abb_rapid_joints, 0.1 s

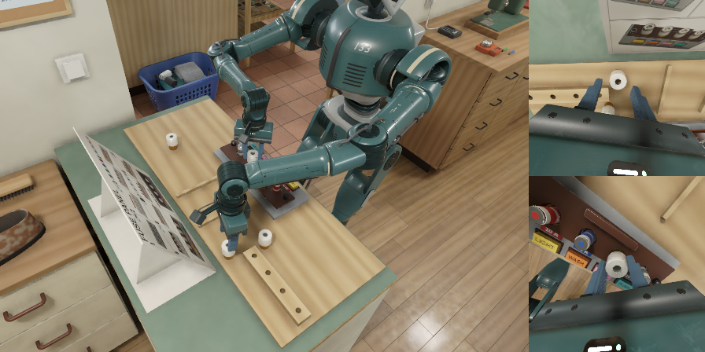R joints 69 21 -79 102 -108 97 31, 408 -33 84, 0 0 -100, 74 -67 0, 35. L joints 88 18 -98 43 -86 79 10, 643 193 102, 7 -2 -100, -25 -97 0, 51. Torso joints 436. Base. Camera 910 639 873, -44 -53 -73, -80 59 5
T_ROB_R: MoveAbsJ [69.5,21.0,-78.9,102.4,-108.2,97.0,30.6], vmax, fine, tool0;
T_ROB_R: g_MoveTo 35.4;
T_ROB_L: MoveAbsJ [87.7,17.7,-97.6,42.8,-86.1,78.9,10.4], vmax, fine, tool0;
T_ROB_L: g_MoveTo 50.6;
Set_torso [435.5];
Set_base [0.0,0.0,0.0];

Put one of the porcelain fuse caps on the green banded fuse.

T_ROB_R: MoveAbsJ [67.0,20.7,-76.4,102.7,-110.4,99.1,59.4], vmax, fine, tool0;
T_ROB_R: g_MoveTo 30.2;
Set_base [-0.1,0.1,0.0];
